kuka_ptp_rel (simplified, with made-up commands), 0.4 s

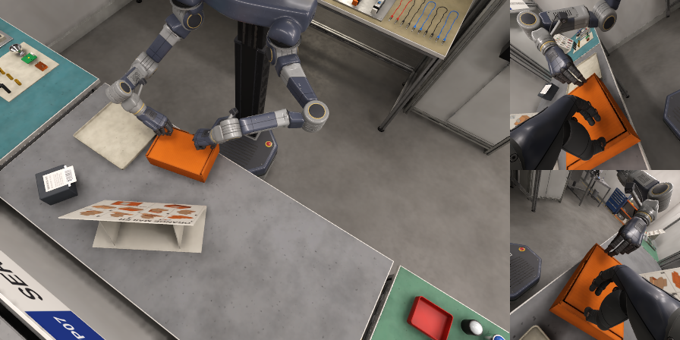R joints 31 55 -47 78 79 -101 -64, 492 -122 120, 0 1 -100, -13 99 1, 29, tips 15 25 124, 23 69 125, 7 69 125, -10 40 66, -22 39 60. L joints 44 82 -92 92 107 -58 -42, 468 78 120, 0 -2 -100, -13 99 -2, 29, tips 15 -25 124, 24 -69 125, 6 -69 125, -10 -40 66, -21 -39 59. Torso joints 600. Base. Camera 955 482 1183, -41 -15 -90, -45 89 5

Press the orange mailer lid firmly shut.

R: PTP_REL {A1 0.14, A2 -3.02, A3 -1.21, A4 -2.21, A5 -2.42, A6 2.43, A7 -3.80}
R: GRIP(29.8)
L: PTP_REL {A1 -0.57, A2 -4.02, A3 -2.30, A4 -2.26, A5 -2.63, A6 1.78, A7 -2.37}
L: GRIP(29.7)
